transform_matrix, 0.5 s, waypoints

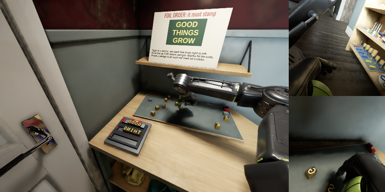R 492 -488 910, 21 1 -98, 1 -100 0, 21, tips 15 22 124, 15 72 126, 6 43 74, -10 41 66, -21 39 60. L -62 380 401, -65 52 -56, 66 75 -6, 96, tips 15 12 123, 21 -106 124, 4 -106 125, -13 -107 122, -28 -104 102. Base. Head -26 31. Camera 101 -41 1297, 77 -38 -51, -44 -90 0
right matrix: 0.977 0.009 0.213 0.492 0.007 -1.000 0.006 -0.488 0.213 -0.005 -0.977 0.910; gripper: 0.021; thumb: 0.015 0.022 0.124; index: 0.015 0.072 0.126; middle: 0.006 0.043 0.074; ring: -0.010 0.041 0.066; little: -0.021 0.039 0.060
left matrix: -0.390 0.657 -0.646 -0.062 0.412 0.751 0.516 0.380 0.824 -0.065 -0.563 0.401; gripper: 0.096; thumb: 0.015 0.012 0.123; index: 0.021 -0.106 0.124; middle: 0.004 -0.106 0.125; ring: -0.013 -0.107 0.122; little: -0.028 -0.104 0.102
base: 0.000 0.000 0.000
head: -0.452 0.535

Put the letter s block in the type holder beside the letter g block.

right matrix: 0.977 0.008 0.213 0.492 0.007 -1.000 0.006 -0.487 0.213 -0.005 -0.977 0.886; index: 0.015 0.071 0.126
left matrix: -0.390 0.657 -0.646 -0.062 0.413 0.751 0.515 0.380 0.823 -0.066 -0.564 0.401
